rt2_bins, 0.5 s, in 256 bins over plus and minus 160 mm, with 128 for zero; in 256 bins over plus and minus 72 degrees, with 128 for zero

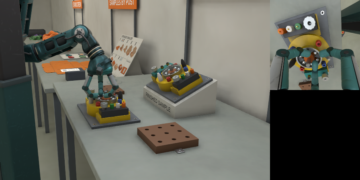R 169 -211 74, 0 0 -100, -9 100 0, 27, tips 0 -22 137, 19 11 136, -19 11 136. Base. Camera -704 -847 400, 84 47 -27, 49 -87 0

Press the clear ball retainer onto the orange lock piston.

0 128 129 156 128 128 128 209 128 128 128 128 128 128 128 128 128 128 128 128
